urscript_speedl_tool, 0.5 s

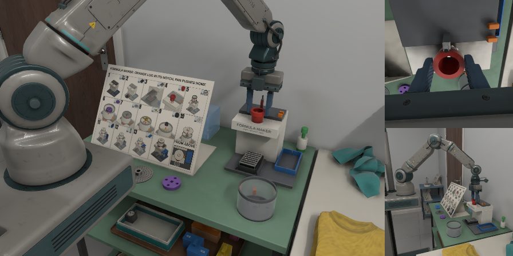R 197 382 828, 0 100 0, 89 0 -45, 44. Base. Camera 582, 0 47 88, 100 0 0

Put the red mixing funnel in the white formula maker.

speedl(in_tool([-0.001, -0.001, 0.016, 0.00, 0.00, 0.00]), a=5)
rq_move(162)
set_base([0.000, 0.000, 0.000])
